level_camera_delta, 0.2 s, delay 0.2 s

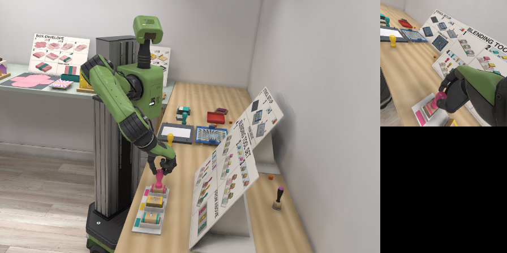R -48 573 957, -4 99 14, 90 -2 43, 18, tips 16 29 124, 24 62 125, 4 62 125, -10 43 56. Base. Camera 675, 4 39 92, 100 -10 0

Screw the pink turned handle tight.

R499500500497491499509t500495500i501505500m500506500r500500500 B500500500
